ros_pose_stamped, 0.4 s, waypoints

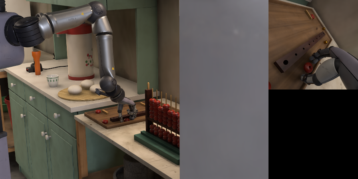R 381 -372 21, 0 0 -100, 96 -26 0, 41, tips 13 12 105, 20 65 105, 5 66 105, -8 34 55. Base. Camera -1053 -1510 628, 77 59 -25, 60 -80 -3
pose: {position: {x: 0.3814, y: -0.3716, z: 0.0206}, orientation: {x: 0.795, y: 0.607, z: -0.001, w: 0.000}}
gripper: {position: 0.0405}
thumb: {thumb_x: 0.0128, thumb_y: 0.0125, thumb_z: 0.1047}
index: {index_x: 0.0198, index_y: 0.0653, index_z: 0.1053}
middle: {middle_x: 0.0053, middle_y: 0.0659, middle_z: 0.1049}
ring: {ring_x: -0.0084, ring_y: 0.0338, ring_z: 0.0552}
base: {forward: 0.0000, left: 0.0000, turn_left: 0.000}

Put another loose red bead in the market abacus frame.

pose: {position: {x: 0.3812, y: -0.3717, z: 0.0206}, orientation: {x: 0.795, y: 0.607, z: -0.002, w: 0.000}}
gripper: {position: 0.0304}
thumb: {thumb_x: 0.0128, thumb_y: 0.0175, thumb_z: 0.1047}
index: {index_x: 0.0198, index_y: 0.0603, index_z: 0.1053}
middle: {middle_x: 0.0053, middle_y: 0.0609, middle_z: 0.1049}
ring: {ring_x: -0.0084, ring_y: 0.0338, ring_z: 0.0553}
